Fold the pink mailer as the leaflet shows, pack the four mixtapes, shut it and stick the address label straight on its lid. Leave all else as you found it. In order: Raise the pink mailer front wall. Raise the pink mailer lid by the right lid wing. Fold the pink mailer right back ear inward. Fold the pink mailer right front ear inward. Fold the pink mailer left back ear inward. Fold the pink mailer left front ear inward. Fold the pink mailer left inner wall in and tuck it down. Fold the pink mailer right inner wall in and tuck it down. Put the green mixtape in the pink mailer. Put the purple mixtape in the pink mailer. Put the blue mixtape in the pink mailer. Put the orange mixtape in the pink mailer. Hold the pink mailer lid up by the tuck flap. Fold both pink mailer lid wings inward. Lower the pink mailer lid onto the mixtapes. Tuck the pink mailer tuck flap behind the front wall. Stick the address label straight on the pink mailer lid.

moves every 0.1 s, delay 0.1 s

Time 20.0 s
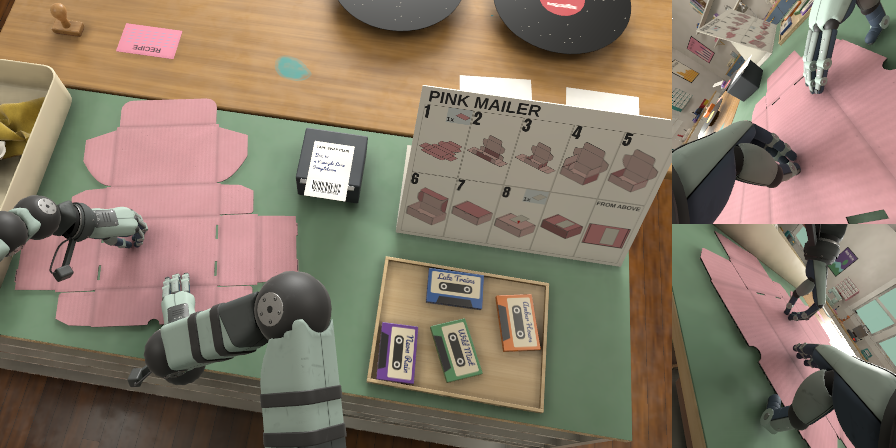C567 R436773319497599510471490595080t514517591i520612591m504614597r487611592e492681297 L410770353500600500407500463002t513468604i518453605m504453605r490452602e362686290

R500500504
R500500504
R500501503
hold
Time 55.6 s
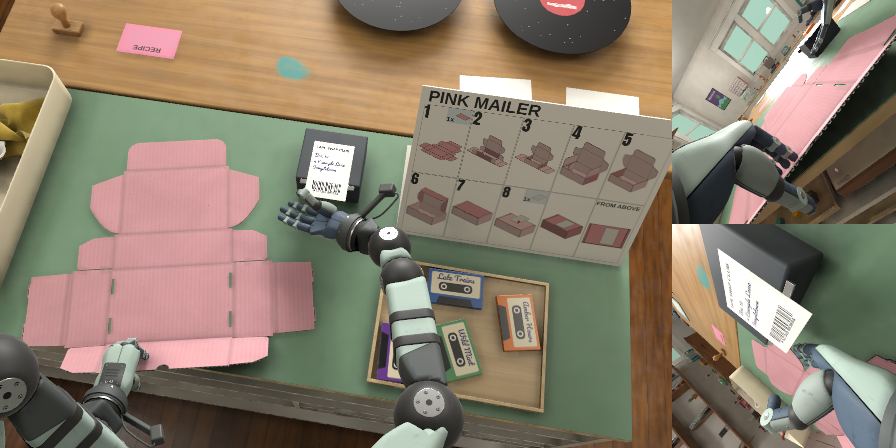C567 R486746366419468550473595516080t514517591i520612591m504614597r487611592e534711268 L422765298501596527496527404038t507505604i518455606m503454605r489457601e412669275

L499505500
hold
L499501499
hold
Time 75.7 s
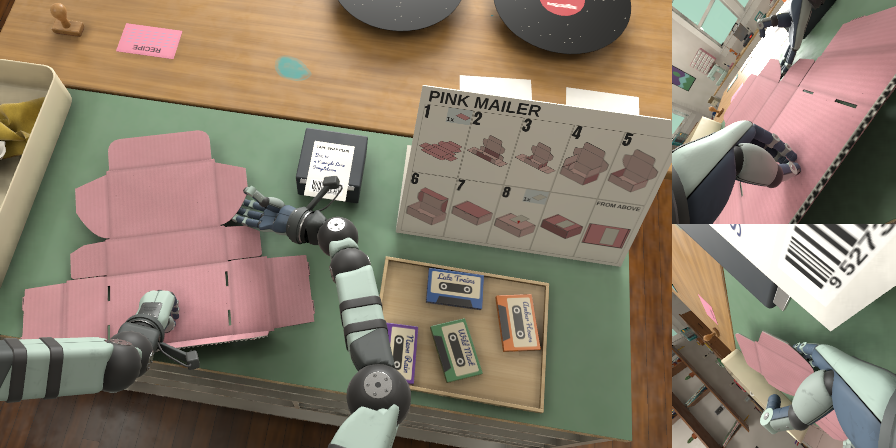C567 R462754371417460539464592517080t514517591i521613589m504614597r487612591e519727277 L432770317499600500499500400002t513468604i518454605m503453605r490453602e387675277

Ri500498502r499492506 Li500497501
Ri500497503r499492505
R498498498503500500500r500495503 Li500496501
R498499496507500500500r500499500
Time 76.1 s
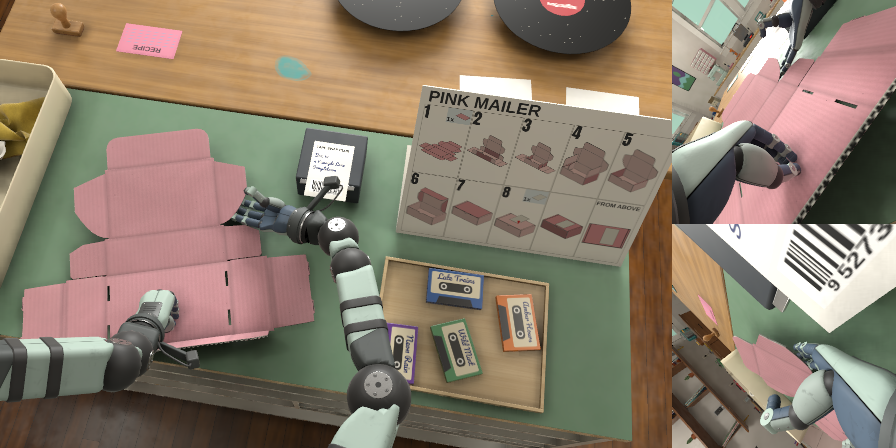C567 R462754371417460539464592517080t514517591i521612590m504614597r486608595e520727277 L432770317500600501499501400002t512469604i517455605m503453605r490453602e387674277

R498500493510500500500r501502497 Li500495501
R498499492513500501500r501504495 Li501495501
R499496491514499502500r501503496
R499494491514498503500i501501499r500502498
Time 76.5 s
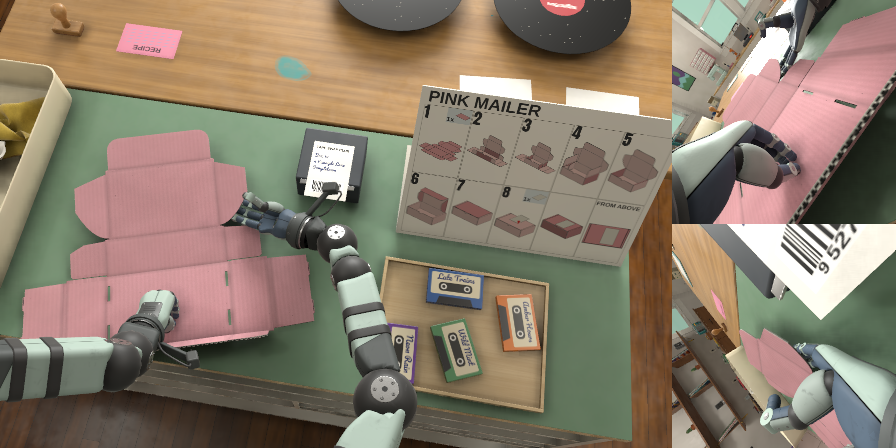C567 R462753368417455532464588531080t514517591i521612590m504614597r488611590e522730275 L432770317500600500499500400002t512468604i518453605m503453605r490453602e387675277

R498491491514497504500i501503497r499499502
R498490492514497504500i501505495r499495505
R498490492514496504500i500505495m499498502r498495505
R498490491514496503500i500505495m499496503r497495505
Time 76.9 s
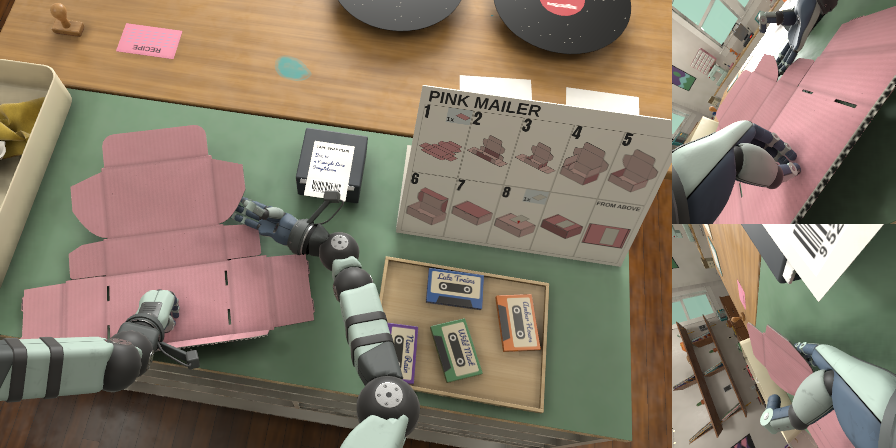C567 R462750364418446518459578547080t514517591i522616587m504616596r487612591e522734273 L432770317499600501499501400003t513469604i518453605m503453605r490453602e387674277

R498491491514495503500i499498502m498495504r497495505
R499491490513495503500i499494505m498494504r498493506 Lt500499501m500499501
R498493491511495503500i499494506m498493503r500492505
R498494492509496502500i500496503m499496502r501497502 Li500495502
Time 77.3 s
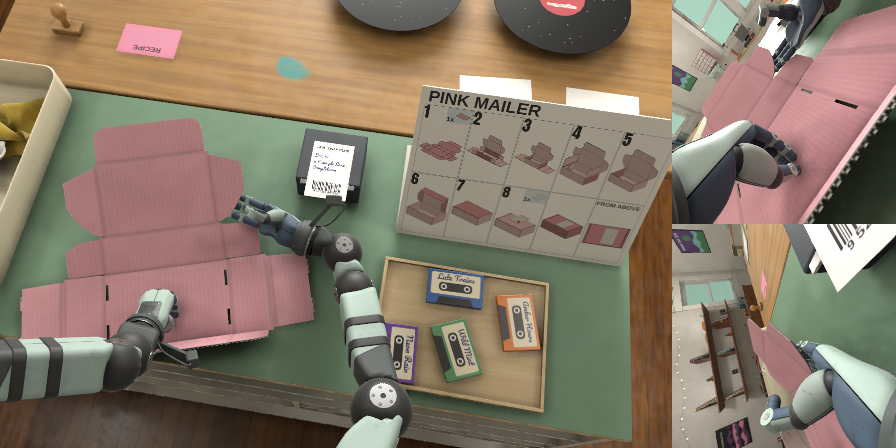C567 R463747361419441502453566559080t514517591i521614589m503614598r485610594e520737274 L432769317500600501499501400002t512469605i518454605m503454605r490453602e387674277

R497497494m500498500r502503497 Lt501499500
R498498496501499501500m501502498r503505495 Lm500499501
R498498498m501503498r503505494 Lt501500499
Rm501502499r502504495
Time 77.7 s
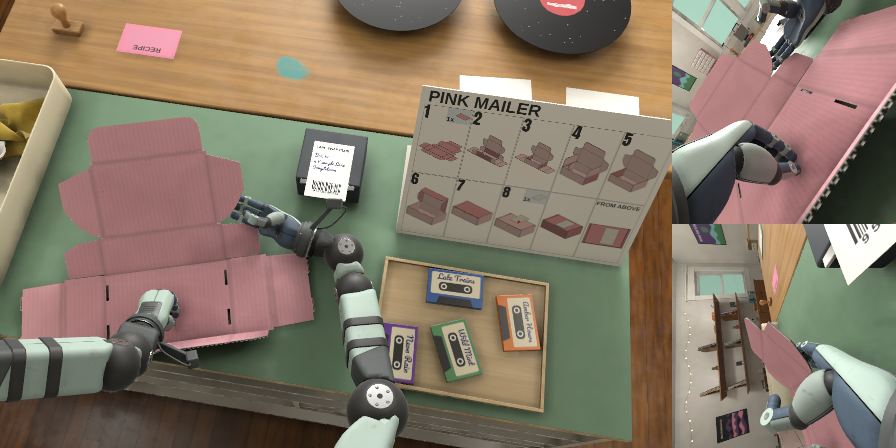C567 R462746359420440496451562562080t514517591i521612590m503615596r488613590e519738273 L432769317500600501499501400002t512468605i518453605m503453605r490453602e387674277

Ri500497503m501500501r500499500
Ri500495505m501497503r498497503
Rm500493506r498496505 Li500495502m500498501
Ri501494505m500491507
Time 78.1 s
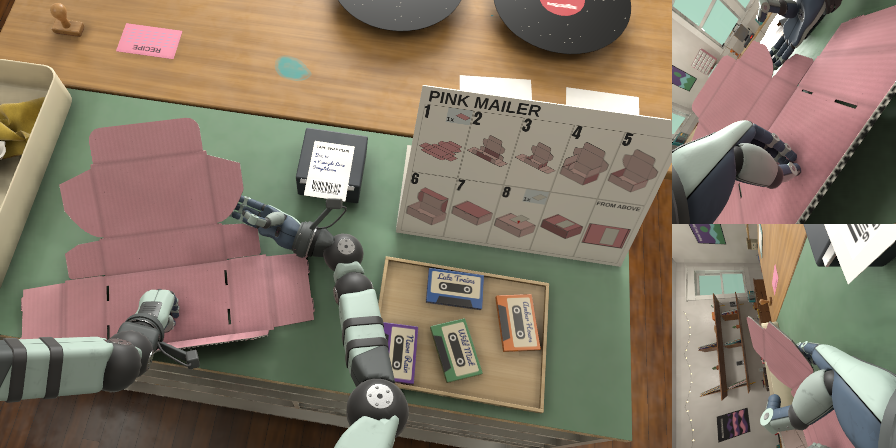C567 R462746359420440496451562561080t514517591i520612591m504617596r488613589e519737273 L432770317500600501499501400002t512469604i517454605m503454605r490453602e387674277

Ri501496503m499491506r499498502 Li501494502
Ri501500500m499492504 Li501493502
Ri501505495m499499500
Ri500505495m499504496 Lt499500500m500497501
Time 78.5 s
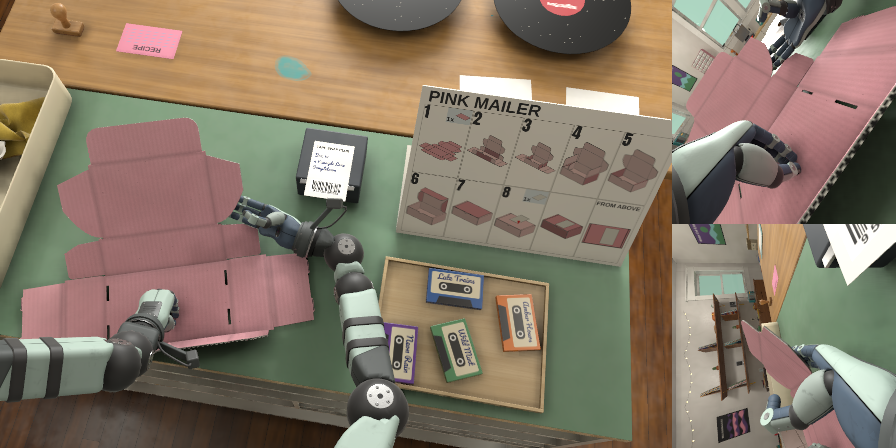C567 R462746359420440496451562561079t514517591i521608594m503611600r487611592e519737273 L432770317500600501499501400002t513468604i518455605m503454605r490453602e387674277

Ri500505495m499505494 Li501492502
Ri499505495m500505494
Ri500505495m501503497r501498501
Ri500505495m501500501r501497502
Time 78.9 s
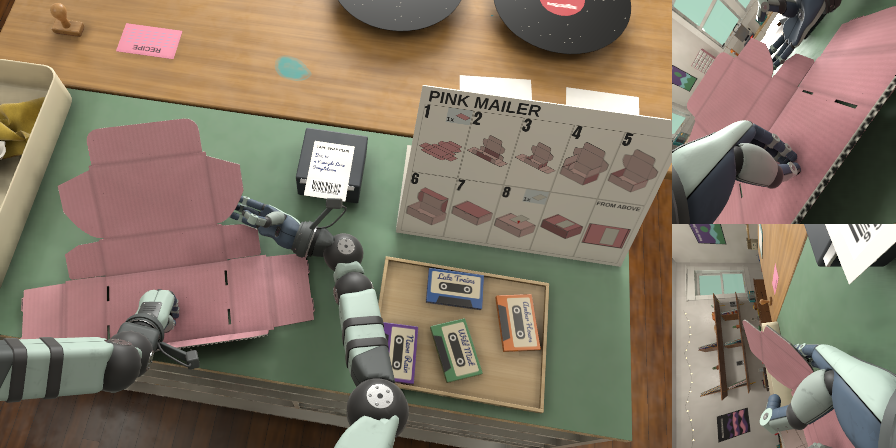C567 R462746359420440496451562561080t514517591i520613590m503617594r487612591e519737273 L432770317500600501499501400002t513468604i518454605m504453605r490453602e387675277

R499498497502499500500i501505495m501498503r501494504
R499497495505498500500i502505495m500497503r501493505
R499495493508497500500i502504495m500498502r501491506 Lm500499501
R499494491510496500500i501498502r501490507 Li500492502
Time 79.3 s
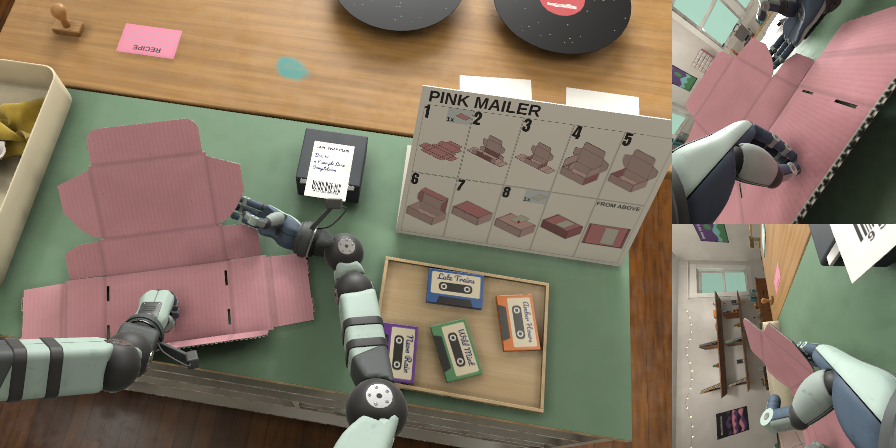C567 R462745358420441492450559563080t514517591i521618585m504616596r488611591e518738274 L432770317500600501499501400002t513468604i518454605m504453605r490453602e387674277

R500494490511496500500i499495505r500489507
R500494490512495500500r499491506
R500494490511495500500i499497502r499494504
R500495489511495500500r498498502 Li501491501
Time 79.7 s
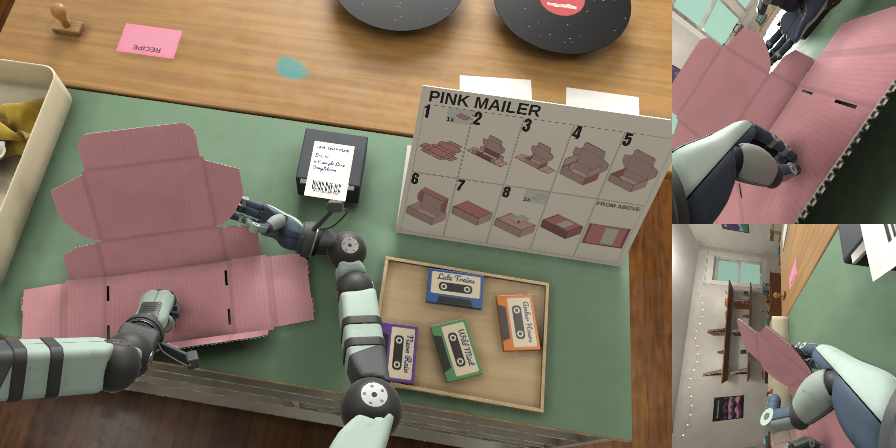C567 R463743354420444477446548569080t514517591i521613590m504615597r487607595e516739275 L432770317500600501499501400002t512468604i517454605m504453605r490453602e387674277

R500495489512495499500r499501499 L499505497500500500500
R500495489511495498500i500503498r500503498
R500494488511495498500i501505495r500503497 L499505497501500500500
R500495488511495498500i501505495r501502497 Lt501499500i500497501m499500500
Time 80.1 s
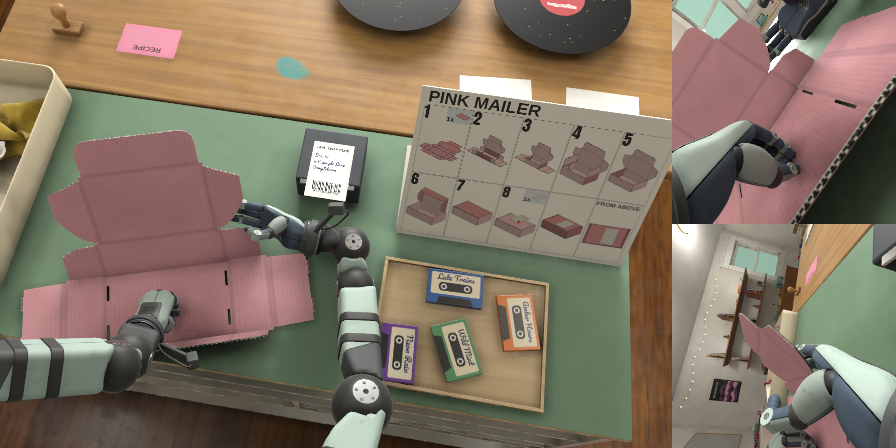C567 R464742350421451463443538573080t514518591i520612591m504615597r486612592e514738276 L432770317500600502499502400004t512468604i518450605m504453605r490453602e388674277

R501496489511495498500i502505495m500499501r502500499 L499505498501500500500t501494498i499503499m500502499
R501496489511495498500i501500500m500497503r502496502 Lt501490496i499507498m500504498
R501497488511495498500i500497503m500494505r502493505 L499505498501500500500t502488496i499508498
R500497489512495498500i499496504m499492506r501492507 Li500506498
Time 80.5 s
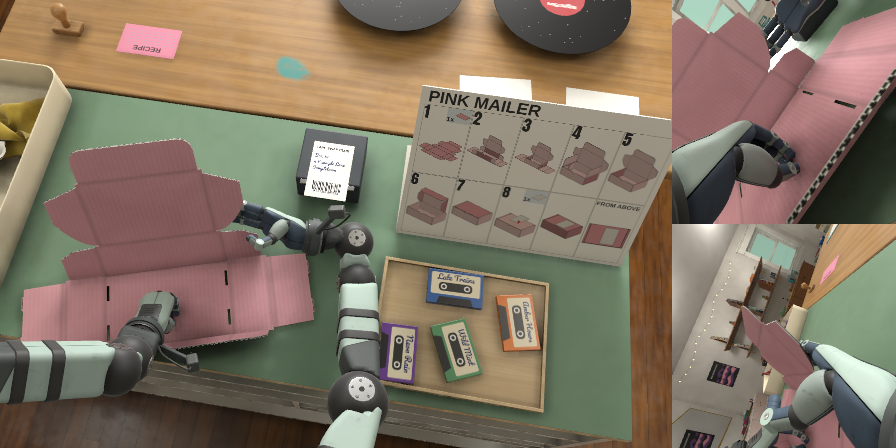C567 R465741345422460451439528574080t514517591i522616587m504617596r488612590e512737277 L432770317500600504499504400000t513463602i517454604m503455604r490453602e388675277

R500497488512495497500i499497503m499491505r500495505 L499504497501501501500t501492497m500501500
R500497488511496497500r499495505 L499503497502501501500t501494497
R500498487511496497500m500498500r499498502 L499503498502500500500t501495498i500502499
R500498487511496497500m501502497r498501500 L499503498t501496499
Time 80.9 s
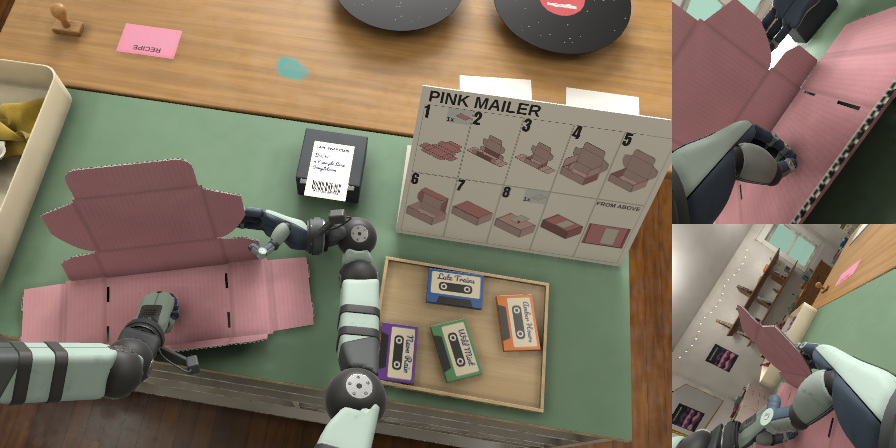C567 R465741341424473441436518574080t514517591i521612591m503610600r487607595e512736277 L433770317499600507498507400000t513461602i518454604m503456604r490453602e389675277

R500499487512496497500m502506495r498504496 L499503498502500500500i500502500
R500500486512496497500m503508494r499505495
R500501486512497498500m503507495r500505495 L499503498502500500500t501497499m501500500
R501500486511497498500m501503499r501504495 L498502498502500500500t501499499i500502499m500499500
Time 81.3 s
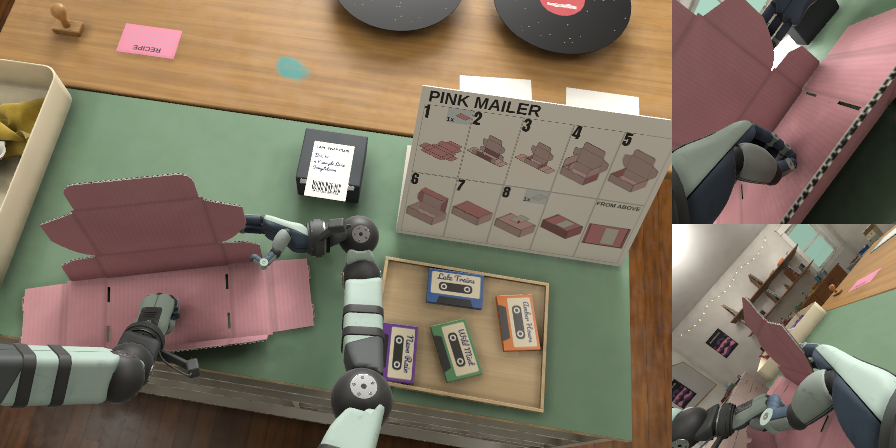C567 R466742336426487434432508573080t514518591i521613590m505618594r486612591e515735276 L433770317500600509499509400000t513461602i518454604m503456604r490453602e390675277

R501500487511497497500m499498503r501499500 L498502498502500500500t500501500i500501500
R501500487512497497500i501499500m498495504r501497503 L499502498502500500500t500502501i499500500
R501501488512497498500m498495503r500496504 L499502498502500500500t500500501i500501500
R501502488512497498500i501498501m498495503e500500500 Lt501498499i500502499
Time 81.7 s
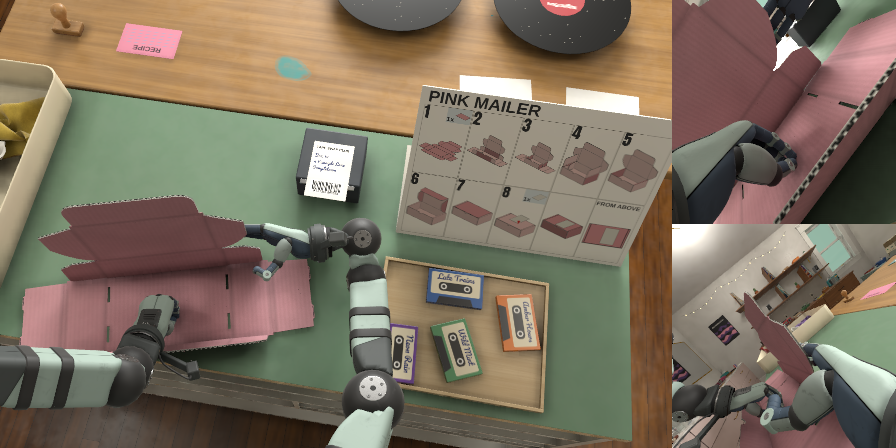C567 R467743332429501430430499571080t514517591i521613590m504617595r487613590e518733276 L433770317500599513499513401000t513462602i517453605m503455604r490453602e391675277

R502503488512498498500i500497503m499494504e500500499 L498503499501500501500t500507502i500500501m500498501
R502504488512498498500i500496504m500492506r501498502e503500499 L498502499502500500500t500509502
R502504487512498499500i499497503m500492506e504499498 Lt499510503
R501505487512498499500i499500500m501494505e505499498 L498503498501500500500t499510503
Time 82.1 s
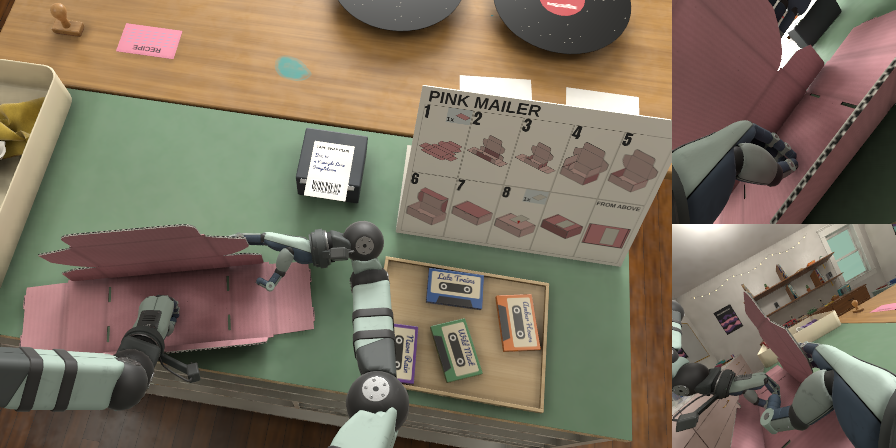C567 R469745327431516429428488568080t514517591i521610592m503613598r487610592e520732275 L432770317500599515499515401000t513464603i518452606m503453605r490453602e391675277

R500506486512498499500i500502498m500496503r500500499 L498503498501500501500
R500507486512497498500m501500500r500501499 L498504497501500501500t498509502
R499506488510497498500m499503497 L499504498501500500500
R499505491508498499500m498505494 L499503498t497510502
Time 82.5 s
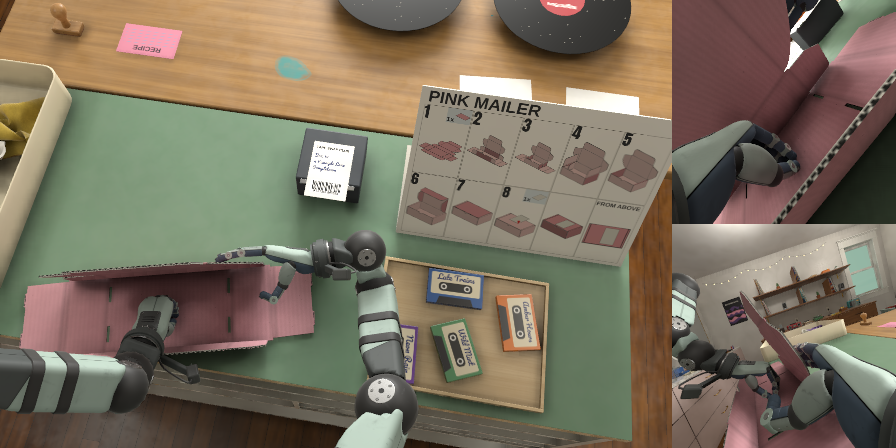C567 R470748322433529431425478563080t514517591i521611591m504613599r487610592e522731274 L432770317500599517499517401000t514466604i517453606m503453605r490453602e392675277

R498503493m497505494 L499503497500500500500
Lt497510502
Ri499498502m499500500r500499501 Lt497510502
R499499498501500499500i499496504m501497503r499498501 L498503498t498510502
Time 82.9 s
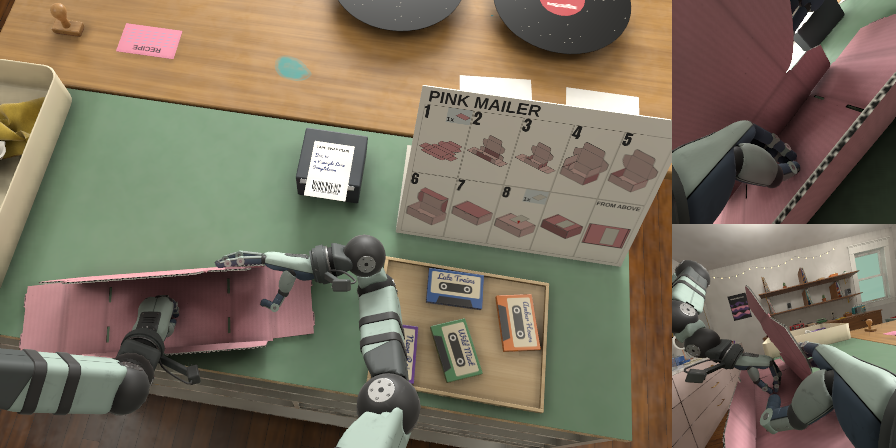C567 R469749321434533432425475561080t514517591i521612590m502618593r487611592e523731274 L432770317500598518499518402002t513468604i517453606m503453605r490453602e393675276

Ri499495505m502497504
R499499498500500500500i499494505r499497501
Rm501499502r500500501
Ri499498501m500499501r500501500 Lt498509502
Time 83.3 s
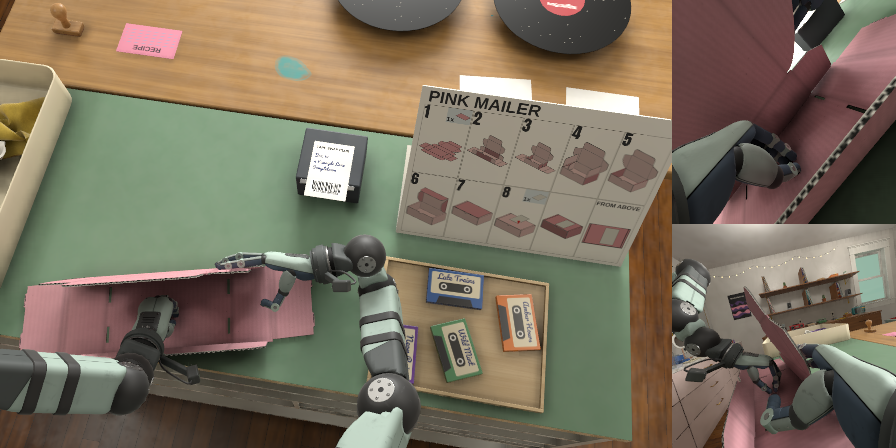C567 R470749321434534433425474561080t514517591i521609593m504616597r486609593e523731274 L432770317500598518499518402003t513468604i517453606m503453605r490453602e393675276

Ri500504496
Ri500505495
R498500498501500500500 L499504497
R497503492504501500500i500505495r501501499e505492500 L499504496502501500500t497509502
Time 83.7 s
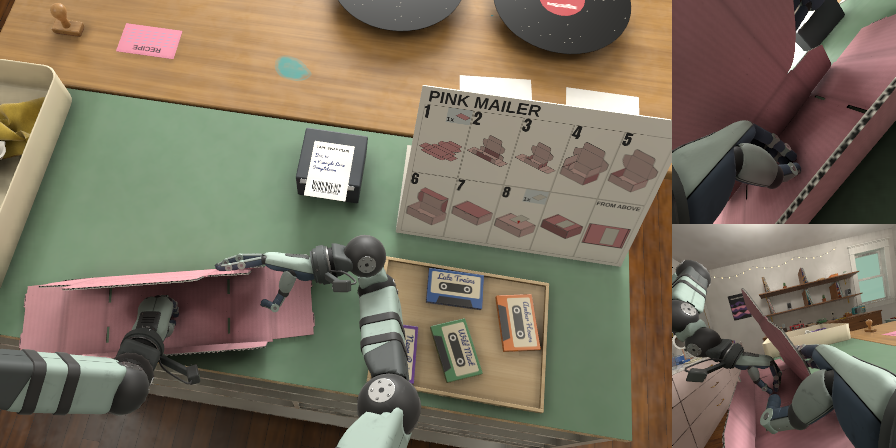C567 R470749321434534433425474561080t514518591i520611592m503615597r486610593e523731274 L432770317500598518499518402003t513469604i517453606m503453605r490453602e393675276

R496507484508501500500i500505495m500499500e508481501 L499504495504503500500
R497509480511501500500i501505495e510471501 L499504494506503500500
R497511481513501500500i501505495m500497501e508468501 L499504493507503500500
R500514483514502500500i501502499m500496502r500499501e507471500 L498505493507503500500t499509502
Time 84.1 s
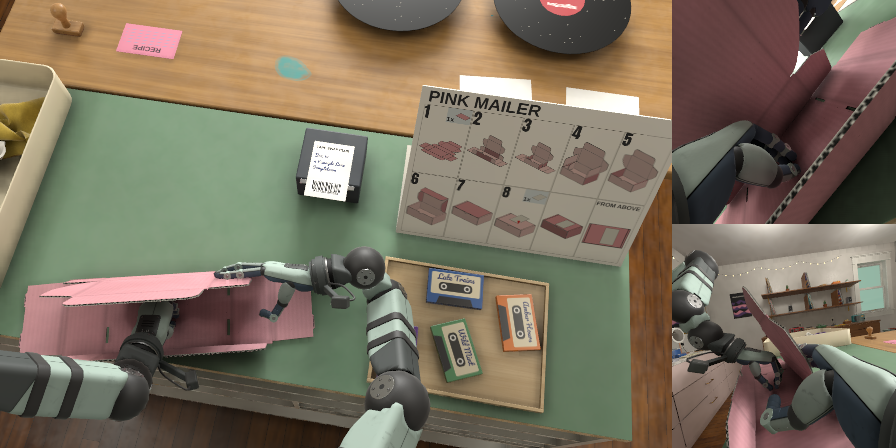C567 R469753315433541439426466558080t514517591i521613589m503616596r487611592e527719274 L433769316501597525496525403003t512468604i517453606m503453605r490453602e395675276

R502516486515500499500i500499501m501495503r500498502e505483499 L498505494507502500500
R502517489516499499500i500497503m501495504r499497502e502493499 L499505494507500500500
R501515493514498499500m500495505e502499499 L499505495506500500500t499511502
R500511496510498499500e502502499 L499505496504500500500
